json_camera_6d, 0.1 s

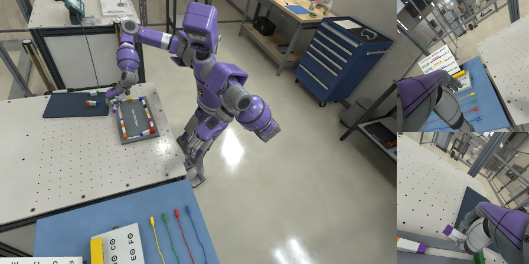R -489 -154 1250, -12 65 75, -99 -4 -12, 11, tips 15 35 124, 23 60 125, 6 60 125, -10 42 58. L 14 45 795, -11 65 75, 81 -38 44, 96, tips 15 12 123, 21 -106 124, 4 -106 125, -13 -107 122. Base. Camera 978, 11 -65 -75
{"right": {"position": [-0.489, -0.154, 1.250], "rotation": [0.046, 0.762, -0.645, -0.992, -0.041, -0.119], "gripper": 0.011, "thumb": [0.015, 0.035, 0.124], "index": [0.023, 0.060, 0.125], "middle": [0.006, 0.060, 0.125], "ring": [-0.010, 0.042, 0.058]}, "left": {"position": [0.014, 0.045, 0.795], "rotation": [-0.571, -0.661, 0.487, 0.814, -0.377, 0.442], "gripper": 0.096, "thumb": [0.015, 0.012, 0.123], "index": [0.021, -0.106, 0.124], "middle": [0.004, -0.106, 0.125], "ring": [-0.013, -0.107, 0.122]}, "base": [0.000, 0.000, 0.000]}

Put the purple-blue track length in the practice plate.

{"right": {"position": [-0.473, -0.141, 1.256], "rotation": [0.286, 0.745, -0.602, -0.952, 0.151, -0.266], "gripper": 0.000, "thumb": [0.016, 0.039, 0.122], "index": [0.023, 0.058, 0.125], "middle": [0.006, 0.059, 0.124], "ring": [-0.010, 0.042, 0.058]}, "left": {"position": [0.014, 0.045, 0.795], "rotation": [-0.571, -0.661, 0.487, 0.814, -0.377, 0.442], "gripper": 0.096, "thumb": [0.015, 0.012, 0.123], "index": [0.021, -0.106, 0.124], "middle": [0.004, -0.106, 0.125], "ring": [-0.013, -0.107, 0.122]}, "base": [0.000, 0.000, 0.000]}
